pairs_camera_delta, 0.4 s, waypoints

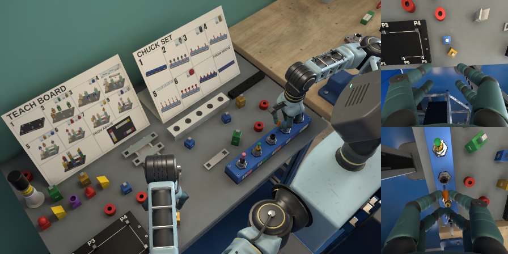R 318 -19 1200, -1 58 82, -53 -70 49, 7, tips 18 -10 131, 19 13 132, -19 5 130, -19 -6 130. L -67 223 978, 0 58 82, 81 -48 34, 44, tips 19 30 131, 19 -30 131, -19 -29 131, -19 30 131. Base. Camera 1119, 0 -57 -82

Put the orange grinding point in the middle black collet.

R: position x=-9 y=+6 z=+1 grip=-7 thumb thumb_x=+0 thumb_y=+10 thumb_z=-4 index index_x=+0 index_y=-17 index_z=-7 middle middle_x=+0 middle_y=-12 middle_z=-6 ring ring_x=+0 ring_y=+12 ring_z=-6 | L: position x=+0 y=+0 z=+0 thumb thumb_x=+0 thumb_y=+1 thumb_z=+0 index index_x=+0 index_y=+0 index_z=+0 middle middle_x=+0 middle_y=+0 middle_z=+0 ring ring_x=+0 ring_y=+0 ring_z=+0 | base forward=+0 left=+0 turn_left=+0.0
